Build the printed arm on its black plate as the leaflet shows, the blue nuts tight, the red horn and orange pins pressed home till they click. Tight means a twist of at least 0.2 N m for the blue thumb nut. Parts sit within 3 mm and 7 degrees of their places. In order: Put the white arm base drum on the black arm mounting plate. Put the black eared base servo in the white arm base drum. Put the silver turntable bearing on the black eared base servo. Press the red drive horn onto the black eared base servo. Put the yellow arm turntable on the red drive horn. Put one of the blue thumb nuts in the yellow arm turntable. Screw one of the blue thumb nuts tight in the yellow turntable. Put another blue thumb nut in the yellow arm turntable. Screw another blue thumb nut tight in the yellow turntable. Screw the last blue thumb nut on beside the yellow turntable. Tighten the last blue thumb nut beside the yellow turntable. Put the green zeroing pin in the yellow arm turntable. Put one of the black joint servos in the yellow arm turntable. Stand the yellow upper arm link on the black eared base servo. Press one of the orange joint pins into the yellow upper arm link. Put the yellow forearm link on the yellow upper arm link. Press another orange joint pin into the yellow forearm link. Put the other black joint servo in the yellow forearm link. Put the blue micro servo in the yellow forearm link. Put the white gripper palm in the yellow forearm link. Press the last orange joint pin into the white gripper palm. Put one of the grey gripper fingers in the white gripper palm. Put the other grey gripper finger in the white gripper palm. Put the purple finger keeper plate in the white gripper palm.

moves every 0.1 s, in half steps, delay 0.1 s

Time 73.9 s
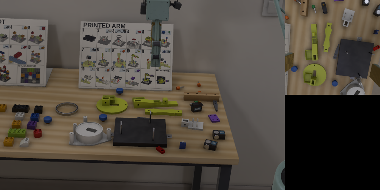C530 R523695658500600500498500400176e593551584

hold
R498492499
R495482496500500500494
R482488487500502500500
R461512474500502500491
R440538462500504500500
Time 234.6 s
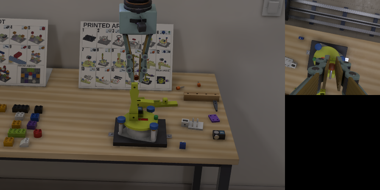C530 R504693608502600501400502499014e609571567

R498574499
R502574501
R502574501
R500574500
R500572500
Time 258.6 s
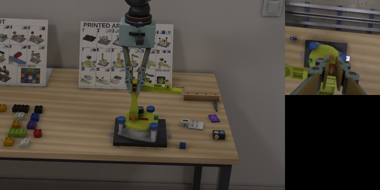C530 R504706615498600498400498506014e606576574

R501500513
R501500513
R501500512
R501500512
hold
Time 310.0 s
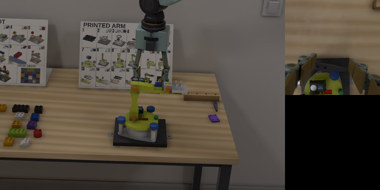C530 R520722655500600500598500482082e608585596

R551416459498492499500
R569424450498488499500
R582434440498488499500
R583440436496488498500
R580446439495488498500
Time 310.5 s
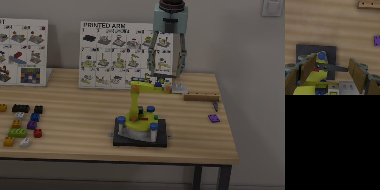C530 R535701643497600501599503490082e626565583

R565468452495490496500
R546494466495492496500
R523518482
R510528493
R500524500
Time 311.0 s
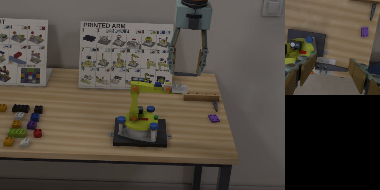C530 R550694632496600500600504499082e640555574

hold
hold
hold
R500502500503500499500
R502504501503498499500
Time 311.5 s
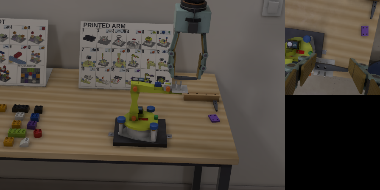C530 R550697632498600499600502499082e638556575

R500506500
R500508500
R500508500
R500510500
R500514500
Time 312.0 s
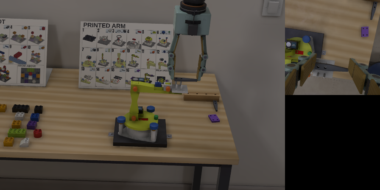C530 R550699632498600500600502499082e637556575

R500520500
R500522500
R500520500
R500512500
hold
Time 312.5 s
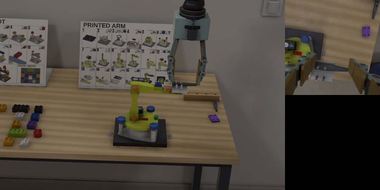C530 R550704632498600500600502499082e636557576

hold
hold
R500500500500500500510
R500500500500500500505
hold
hold
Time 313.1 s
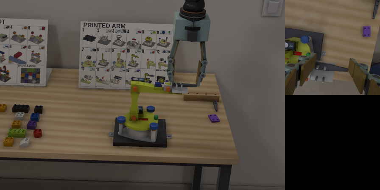C530 R550705632498600500600502499087e636557576

hold
hold
R500484500
R501466503500504500496
R510458513500522500500
R519466526500542500495
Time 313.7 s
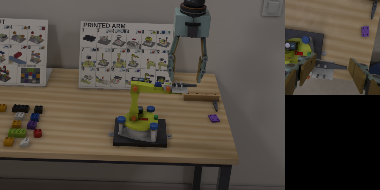C530 R550700632498600500600502496084e637556576

R529494539498560499500
R533524548498572499495
R535546553498578499500
R537548549499580497494
R537546549501578498500
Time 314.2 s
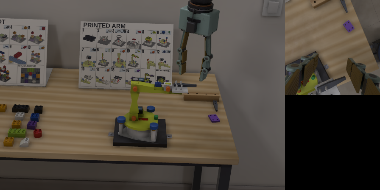C530 R559703644498600499578501437070e640557581

R536546551501578498495
R537544549500578500500
R534546550501578498495
R537546549501578498500
R534548550503578499494
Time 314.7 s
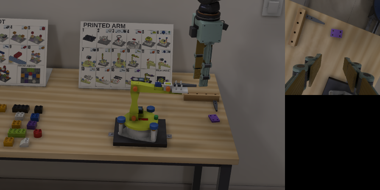C530 R569716657499600499513499401057e640561592

R537544549503578499500
R535546549503578499495
R537546549501578498500
R537544549501578498495
R536546551503578499500
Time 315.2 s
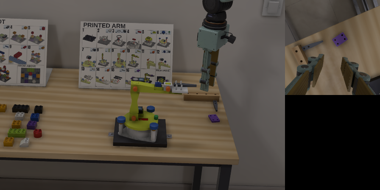C530 R579729671499600499441498419043e640567603

R537546549503578499494
R537546549503578499500
R534548550503576499496
R532552545503570499500
R529554539503562499500
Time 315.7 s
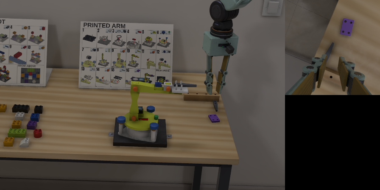C530 R589742685499600499402499481030e641575616

R518548523503538499500
R507538510503514499500
R502522501
hold
hold
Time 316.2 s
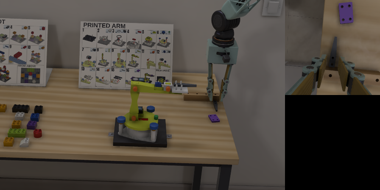C530 R593752689500600499400500505030e640582624

hold
hold
R500510500
R500522500
R500526500
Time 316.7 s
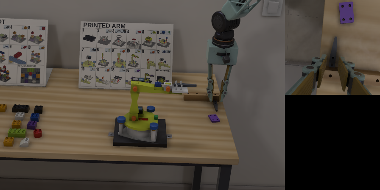C530 R593753689500600500400500505030e639582624

R500522500
hold
R500506500
hold
R500500500500500500470
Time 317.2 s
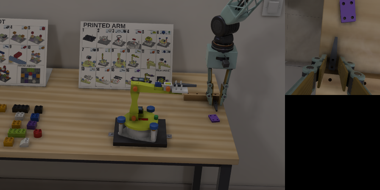C530 R593757689500600500400500505030e638584626

hold
hold
hold
hold
hold
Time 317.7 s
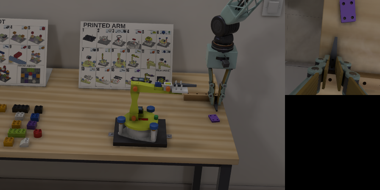C530 R593757689500600500400500505015e638584626

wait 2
R500486500
R498466499
R498440499
R498422499500498500500
R494410489498494499500
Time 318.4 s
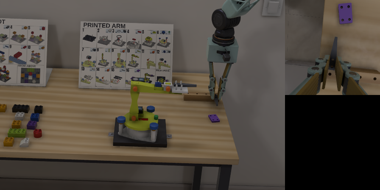C530 R592748689500600501400500504015e640580622

R486410478498486499500
R474414464498476499500
R466418450498468499500
R456428437498458499500
R449436427498452499500
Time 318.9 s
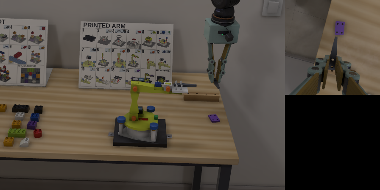C530 R586724680499600501401499483015e645568608

R447444424498450499500
R447444422496450500500
R447444424496450500500
R447444422495448502500
R446444421497448503500
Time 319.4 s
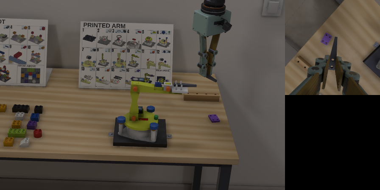C530 R572708659499600501420500440015e644559591

R447444424497448501500
R447444424497450501500
R446444421497450501500
R446446421497448501500
R447448422497448501500
